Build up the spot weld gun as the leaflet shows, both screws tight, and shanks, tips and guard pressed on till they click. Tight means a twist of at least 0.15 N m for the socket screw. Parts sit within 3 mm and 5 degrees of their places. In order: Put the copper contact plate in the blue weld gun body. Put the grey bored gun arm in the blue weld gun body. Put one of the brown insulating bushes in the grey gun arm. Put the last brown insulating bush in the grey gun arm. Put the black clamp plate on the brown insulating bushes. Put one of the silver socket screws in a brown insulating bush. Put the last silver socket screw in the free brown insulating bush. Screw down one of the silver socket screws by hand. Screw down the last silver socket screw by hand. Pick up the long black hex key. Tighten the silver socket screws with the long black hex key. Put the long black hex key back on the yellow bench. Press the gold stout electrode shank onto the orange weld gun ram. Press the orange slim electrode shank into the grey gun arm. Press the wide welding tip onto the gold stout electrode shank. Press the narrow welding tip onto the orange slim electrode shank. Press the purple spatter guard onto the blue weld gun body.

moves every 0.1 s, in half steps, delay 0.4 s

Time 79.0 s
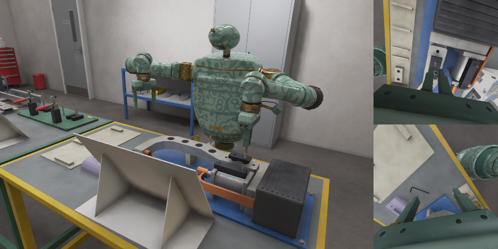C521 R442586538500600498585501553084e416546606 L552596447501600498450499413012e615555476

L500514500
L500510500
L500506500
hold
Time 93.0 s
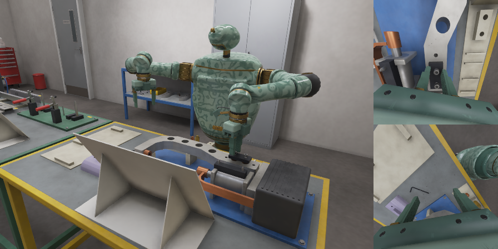C521 R442586538500600498585501553084e416546606 L542606452500600502571499571027e610543476

hold
hold
hold
hold
hold
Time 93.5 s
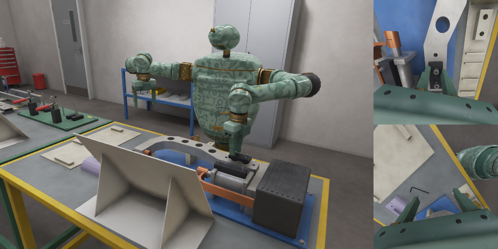C521 R442586538500600498585501553084e416546606 L542606452500600502570499571022e610543476

hold
L500498500499508503500e502510499
L498498501499548503500e504520499
L498498501500588500500
L498498501500610500500
L498498501500614500500
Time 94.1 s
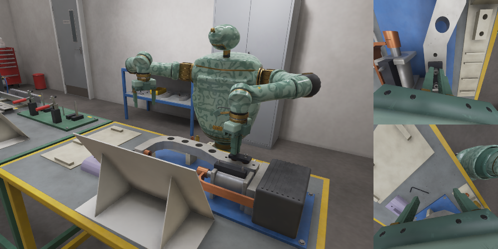C521 R443586539500600498585501553084e416546606 L542606452500600502571499571012e610543476

L498500501500614500500
L500500500501614502500
L500500500501616502500
L500500500500616500500
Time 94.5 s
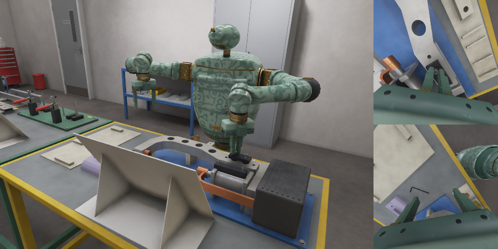C521 R442586538500600498585501553084e416545606 L542606452501600502599499515012e611548476

L500500500498614501500
L500500500500612500500
L501500502500614500500
L501500502500616500500e496534501
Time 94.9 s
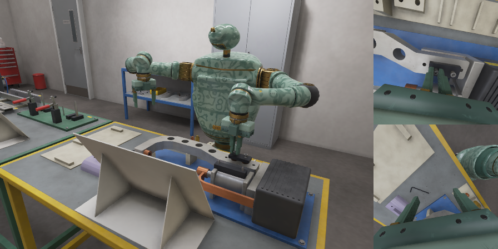C521 R442586539500600498585501553084e416545606 L542606453502600501577499436012e611553476

L500500500498614501500
L500500500498614501500
L500500500500614500500
L500500500500614500500
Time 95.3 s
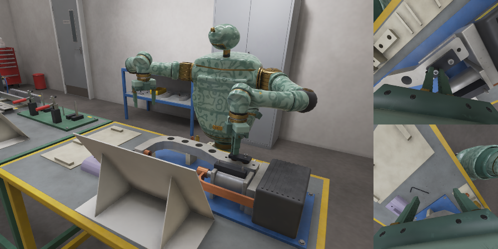C521 R442586538500600498585501553084e416545606 L543606453502600500505499400012e610558476

L500500500498614501500
L500500500498614501500e490536508
L499500498500614500500e487534506
L499500498501614502500e493520505
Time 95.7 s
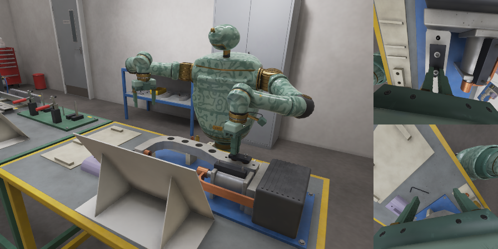C521 R443586539500600498585501553084e416546606 L543606452501600499429500430012e609565476

L499500498499614503500e499508503
L499500498498614501500e501502502
L499500498498614501500e500502500
L499500498500616500500e500504500
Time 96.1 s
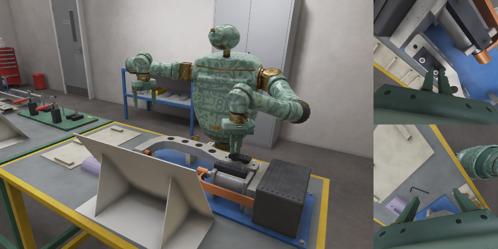C521 R443586539500600498585501553084e416546606 L543606452500600499400500505012e607571477

L499500498500614500500e500502500
L499500498500614500500e497510503
L499500498498614501500
L499500498498606501500
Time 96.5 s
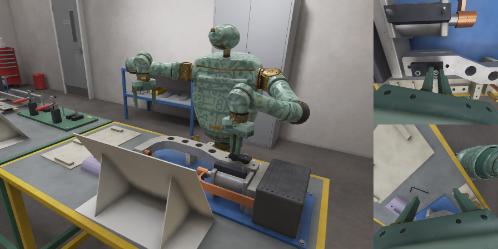C521 R443586539500600498585501553084e416546606 L542606451498600500437499578012e606572478

L499500498500568500500
hold
hold
hold
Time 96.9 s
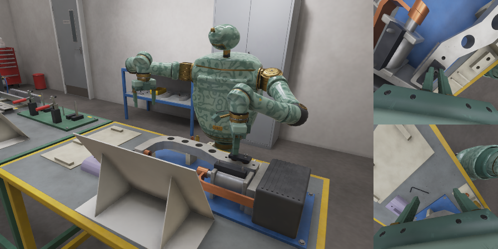C521 R442586539500600498585501553084e416546606 L542606452499600501515499599012e605574478

L500500500500500500500
hold
hold
hold
L500500500500500500500
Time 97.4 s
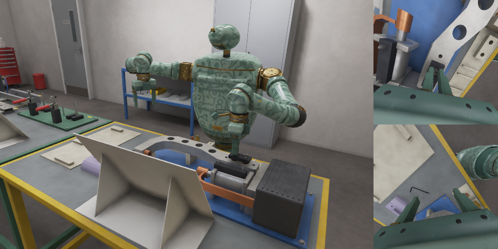C521 R443586539500600498585501553084e416546606 L542606452499600502535499594012e604576479

hold
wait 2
L500500500500498500515
hold
hold
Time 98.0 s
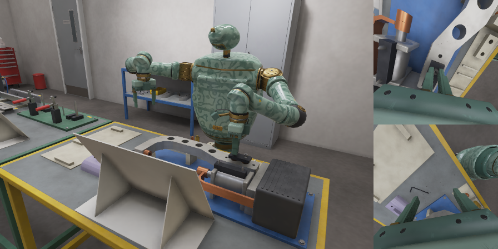C521 R442586539500600498585501553084e416546606 L542606452499600502536499593012e604576479

L501498502
L501498502500488500500
L500498500498448501500
L500500500498408501500
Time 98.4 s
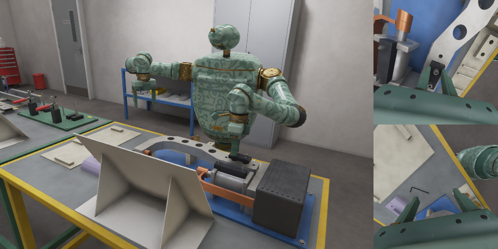C521 R442586538500600498585501553084e416546606 L542606452499600502535499594027e604576479

L500498500500388500500
L501498502501386502500
L500498500499386503500e511476496
L500498500500386500500e509478497
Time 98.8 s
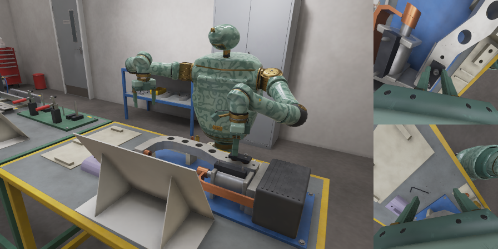C521 R442586538500600498585501553084e416546606 L542606451499600501511499599027e605575478

L501498502500386500500
L501500502500386500500
L500498500500386500500
L502498499500386500500
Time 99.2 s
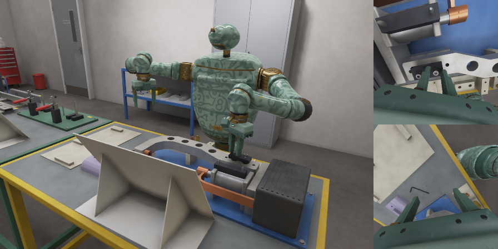C521 R442586538500600498585501553084e416545606 L542606451498600499434499575027e608568477

L500498500500386500500
L501498502500386500500
L501498502500386500500
L501498502500386500500
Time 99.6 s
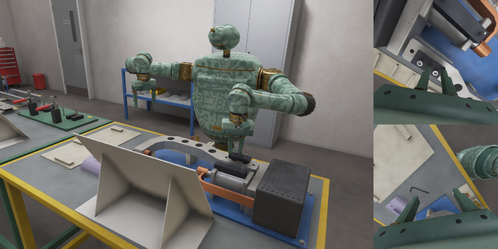C521 R443586538500600498585501553084e416546606 L543606451499600498400499501027e609562476

L501500502500386500500
L500500500500386500500
L500498500500386500500
L500498500500388500500
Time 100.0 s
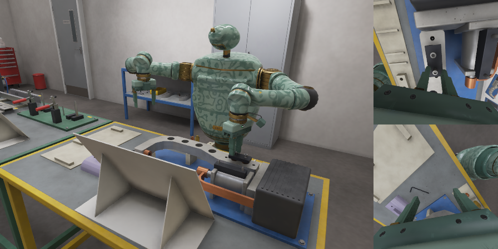C521 R442586538500600498585501553084e416546606 L543606452501600498432499426027e610556476

L503498501500388500500
L501498502500386500500
L501498502500386500500
L501498502500386500500
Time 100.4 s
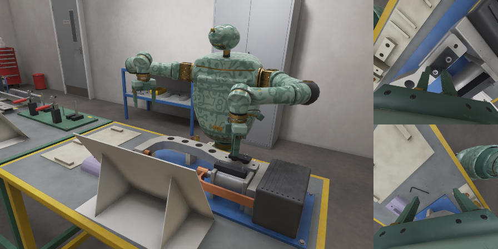C521 R442586538500600498585501553084e416546606 L543606452502600499509499400027e610550476

L501498502498386501500
L501498502498386501500
L501498502501386502500
L500500500501386502500
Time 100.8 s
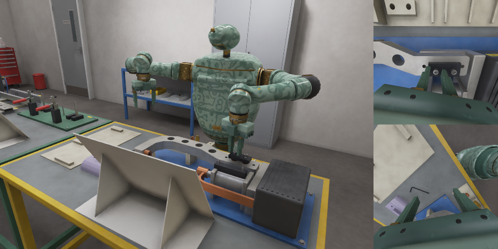C521 R442586538500600498585501553084e416546606 L542606452502600501580499440027e610545476

L502500499500386500500
L502500499500396500500
L501498502500438500500
L501498502500478500500
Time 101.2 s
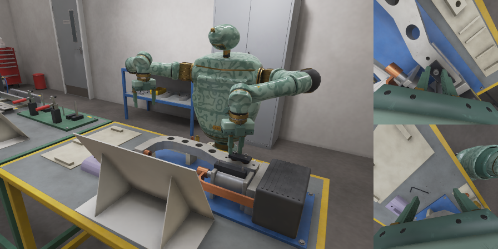C521 R442586538500600498585501553084e416546606 L542606452500600502598499519027e610539477

hold
hold
L500498500500500500473
L499498503
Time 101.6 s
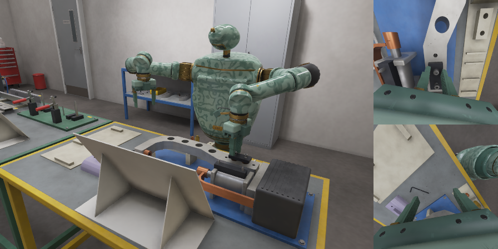C521 R442586538500600498585501553084e416546606 L542607452500600502571499571027e608535478

hold
hold
hold
hold
hold
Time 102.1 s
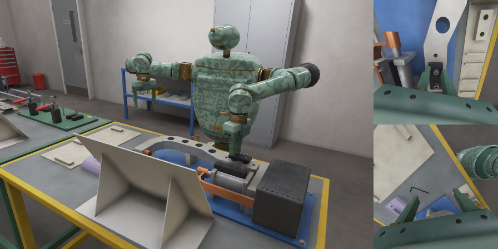C521 R442586538500600498585501553084e416546606 L542606452500600502570499571027e608534478

hold
L500498500500512500500
L499498498500552500500
L499498498500592500500
L499498498501610502500
L499498498501614502500
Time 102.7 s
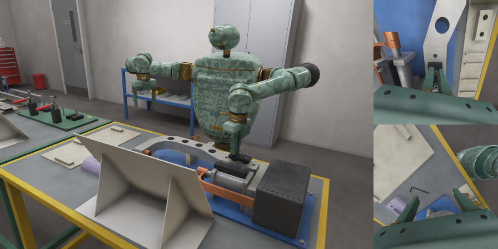C521 R443586539500600498585501553084e416546606 L542606452500600502570499571012e608534478

L499498498498616501500
L499498498498616501500
L499498498498616501500
L497498499501616502500
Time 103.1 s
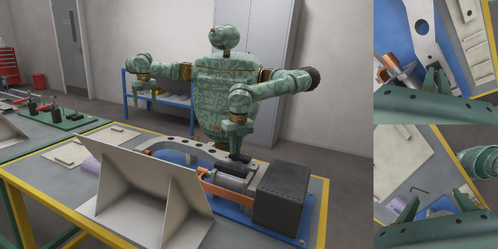C521 R443586539500600498585501553084e416546606 L542606453501600502597499524012e609539477

L497498499501616502500
L497498499498616501500
L497498499498614501500
L497498499501614502500
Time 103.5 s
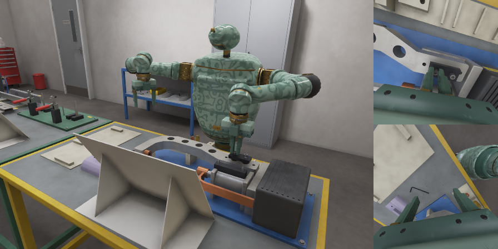C521 R443586539500600498585501553084e416546606 L542606453502600501583499444012e610545476

L497498499501616502500
L498500501499616503500
L498500501498616501500
L498500501498614501500
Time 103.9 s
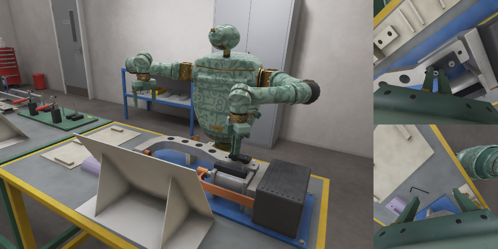C521 R443586538500600498585501553084e416546606 L543606453502600500513499401012e611551476

L498500501500614500500
L498500501501616502500
L498500501501616502500
L498500501500616500500
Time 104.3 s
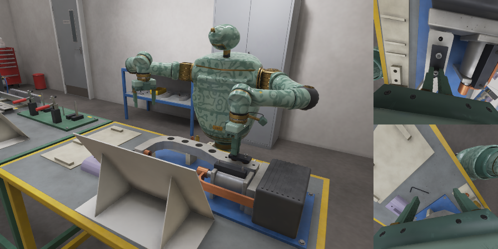C521 R443586538500600498585501553084e416546606 L543607452501600498435499424012e610556476

L498500501500614500500
L498500501501614502500
L499500503501614502500
L501500502500616500500
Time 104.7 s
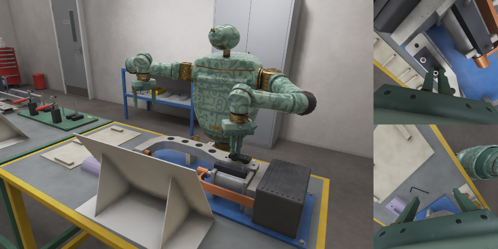C521 R442586538500600498585501553084e416546606 L543607451499600499400499497012e610562476

L500500500500616500500
L500498500501614502500
L500498500501612502500e486536509
L500498500500604500500
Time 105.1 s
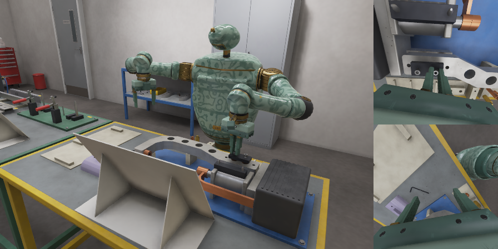C521 R442586538500600498585501553084e416546606 L542607451499600500430499572012e608567477

L499498498498564501500
hold
hold
L500500500500500500500
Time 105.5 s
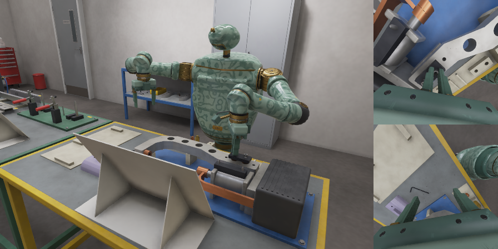C521 R442586538500600498585501553084e416546606 L542607452499600502507499600012e605574478

hold
hold
hold
hold
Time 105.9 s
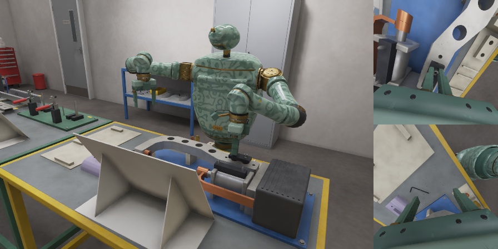C521 R443586539500600498585501553084e416546606 L542607452499600502535499594012e604576479

L500500500500500500500
hold
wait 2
L500500500500498500515
hold
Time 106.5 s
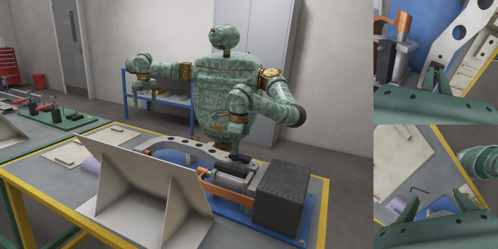C521 R443586539500600498585501553084e416546606 L542607452499600502536499593012e604576479

hold
L501498502
L501498502500484500500
L500498500498442501500
L502498499498404501500
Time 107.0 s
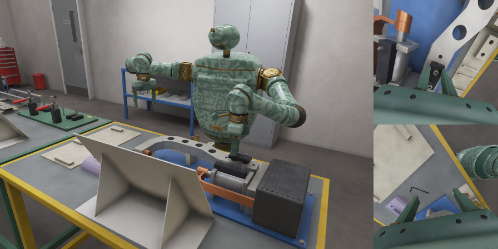C521 R442586538500600498585501553084e416546606 L542607452499600502536499593027e604576479

L502498499500388500500
L502498499500386500500
L500498500500386500500e509476497
L501498502501386502500
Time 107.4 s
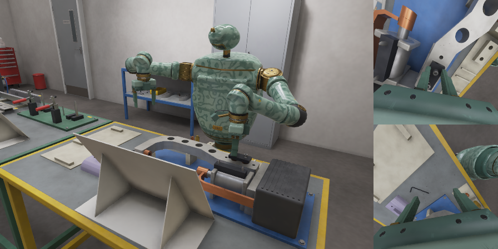C521 R442586538500600498585501553084e416546606 L542607452499600501519499598027e605574478

L501500502501386502500
L500500500500386500500
L500498500500386500500
L501498502500386500500
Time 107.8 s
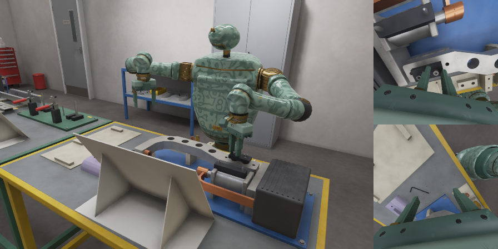C521 R442586538500600498585501553084e416545606 L542607451499600500440499580027e607568477

L501498502500386500500
L501498502500386500500
L500498500500386500500
L501498502500386500500
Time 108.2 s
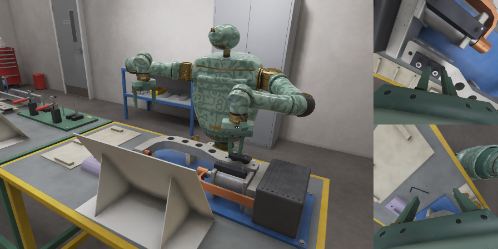C521 R442586538500600498585501553084e416545606 L542607451499600499400499510027e609562476

L503498501500386500500
L503498501500386500500
L500498500500384500500
L500500500500386500500
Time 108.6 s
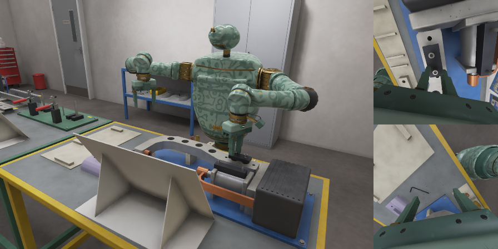C521 R442586538500600498585501553084e416545606 L543607452500600498426499433027e610556476

L501500502501386502500
L501498502501386502500
L501496502500386500500
L501498502500386500500
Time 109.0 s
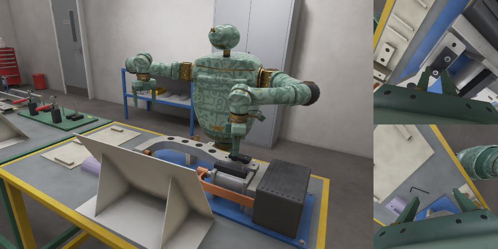C521 R443586538500600498585501553084e416545606 L543607452502600499501499400027e611550476

L500498500500386500500
L500498500500386500500
L500498500500386500500
L501498502501386502500
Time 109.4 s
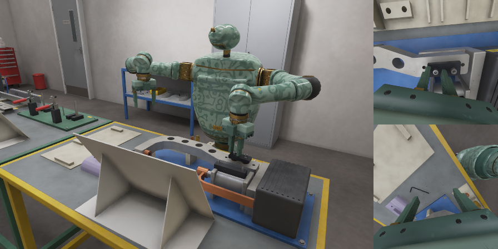C521 R443586538500600498585501553084e416545606 L542607453502600500575499433027e610545476

L503498501501386502500
L503498501500400500500
L500498500500442500500
L498498501500482500500
